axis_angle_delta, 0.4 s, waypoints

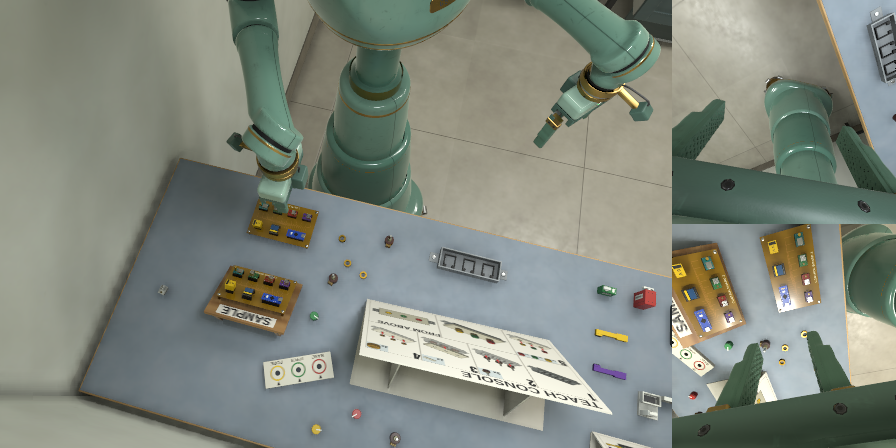R 178 -350 1075, 1 0 -100, -65 76 -1, 44. L 373 176 1109, 0 0 -100, 0 -100 0, 110. Base. Camera 537 -482 1896, -29 20 -94, 56 83 0

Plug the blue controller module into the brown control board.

done
